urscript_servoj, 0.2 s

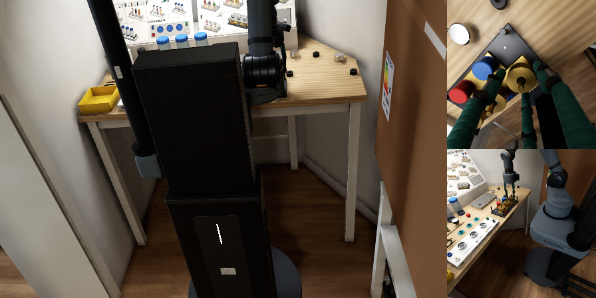R joints 70 -69 26 112 -13 49 166, 455 -157 885, 0 0 -100, -1 -100 0, 59. Torso joints 712. Base. Camera -930 -234 1632, 78 18 -60, 11 -98 -15
servoj([1.2213, -1.1956, 0.4624, 1.9482, -0.2261, 0.8522, 2.9023])
rq_move(138)
set_torso([0.712])
set_base([0.000, 0.000, 0.0000])

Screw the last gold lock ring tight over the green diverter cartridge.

servoj([1.2129, -1.1863, 0.4355, 1.9417, -0.2377, 0.8906, 2.6343])
